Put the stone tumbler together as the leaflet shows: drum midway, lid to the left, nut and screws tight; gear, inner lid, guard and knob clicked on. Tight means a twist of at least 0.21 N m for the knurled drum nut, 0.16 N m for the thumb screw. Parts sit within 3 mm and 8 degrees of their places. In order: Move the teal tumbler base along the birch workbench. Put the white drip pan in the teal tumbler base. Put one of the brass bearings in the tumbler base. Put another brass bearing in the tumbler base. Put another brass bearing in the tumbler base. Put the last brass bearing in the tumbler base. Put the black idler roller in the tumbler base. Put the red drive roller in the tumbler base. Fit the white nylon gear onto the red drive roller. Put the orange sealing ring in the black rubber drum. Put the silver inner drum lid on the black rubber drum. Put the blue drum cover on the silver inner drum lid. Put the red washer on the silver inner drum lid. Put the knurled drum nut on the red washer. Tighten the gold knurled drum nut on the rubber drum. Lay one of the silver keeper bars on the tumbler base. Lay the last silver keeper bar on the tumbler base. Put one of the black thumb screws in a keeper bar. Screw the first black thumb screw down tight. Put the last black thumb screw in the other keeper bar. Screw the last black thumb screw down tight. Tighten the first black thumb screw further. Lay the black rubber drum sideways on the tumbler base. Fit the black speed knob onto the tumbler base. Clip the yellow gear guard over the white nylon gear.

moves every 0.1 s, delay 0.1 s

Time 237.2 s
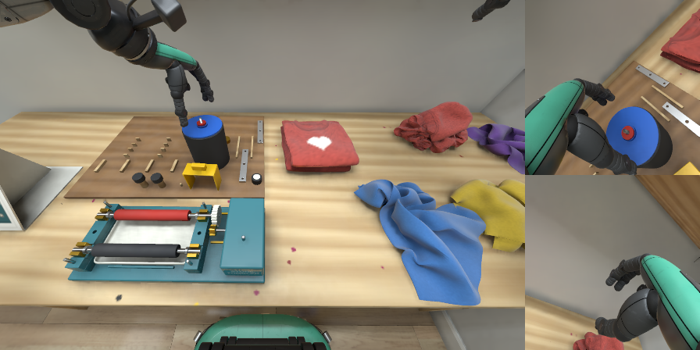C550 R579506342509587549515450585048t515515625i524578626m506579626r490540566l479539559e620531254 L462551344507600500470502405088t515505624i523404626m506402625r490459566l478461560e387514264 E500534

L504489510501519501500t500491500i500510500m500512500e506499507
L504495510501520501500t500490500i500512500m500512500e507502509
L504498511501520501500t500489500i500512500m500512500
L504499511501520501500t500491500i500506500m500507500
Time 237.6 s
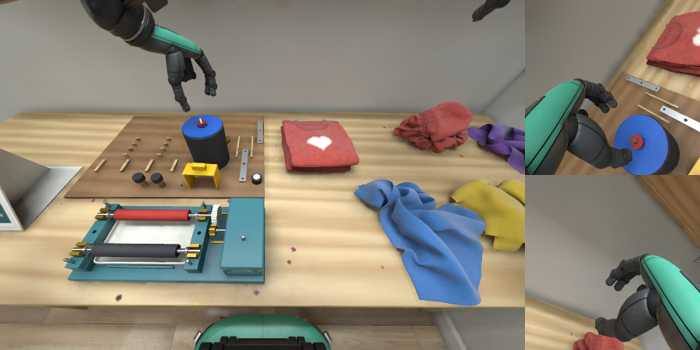C550 R579506342509587549515450585048t515515625i524578626m506579626r490540566l479539559e620531254 L464547348506600499445502417055t515490625i523420626m506418625r490459566l478461560e391514268 E500534

L504500511501520501500t500492500i500505500m500505500
L504499510501520501500t500498500m500503500
L504499510501520500500t500497500
L504500510501520500500t500496499i500503499m500503499r500500499l500500499
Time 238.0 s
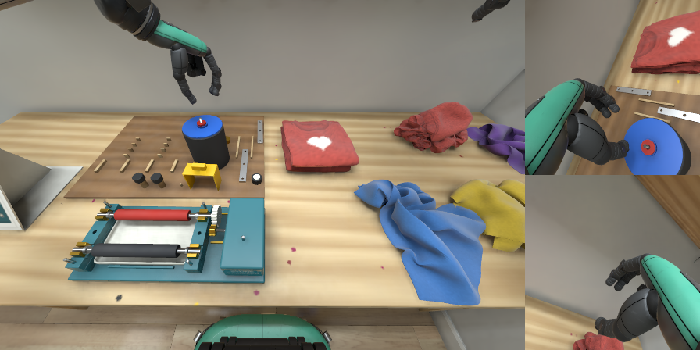C550 R579506342509587549515450585048t515515625i524578626m506579626r490540566l479539559e620531254 L466547352504600499426502433041t515481625i523426625m506425625r490459566l478461560e394516272 E500534

L504500511501520501500t500498500i501500500m500501500r500501500l501500500
L505500511501520501500
L505500511501520501500t500501500r500500501
L504500511501520501500
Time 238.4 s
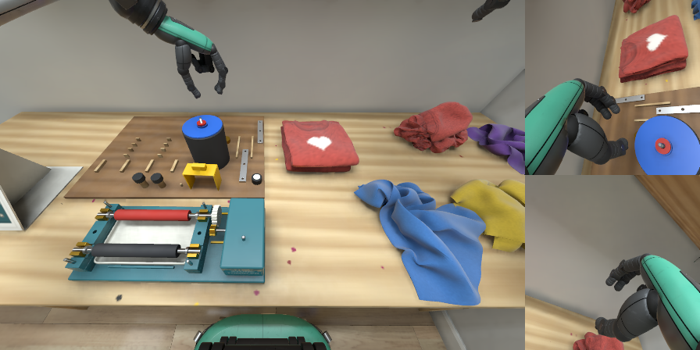C550 R579506342509587549515450585048t515515625i524578626m506579626r490540566l479539559e620531254 L468547357503600499409502459037t515479625i524427625m506427625r490460566l479461559e404519281 E500534

L504504510501519501500e525500515
L504513509501518501500
L503527508501515501500
L502543507501513501500
